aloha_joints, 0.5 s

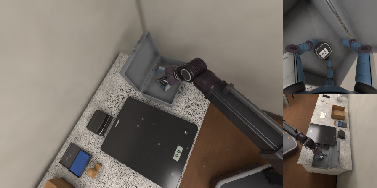R joints 73 172 193 10 -56 42, 363 -890 47, 31 -49 -82, -52 -81 29, 78, tips 0 -47 147, 40 23 147, -41 24 147. Torso joints 668. Camera 468 -533 726, 5 -42 -91, -93 31 -19
[1.271, 0.172, 0.193, 0.181, -0.979, 0.733, 0.55, 0.000, -0.047, 0.147, 0.040, 0.023, 0.147, -0.041, 0.024, 0.147, 0.668]

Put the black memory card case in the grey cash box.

[1.308, 0.124, 0.146, 0.425, -0.643, 0.535, 0.54, 0.000, -0.046, 0.147, 0.040, 0.022, 0.147, -0.040, 0.023, 0.147, 0.667]
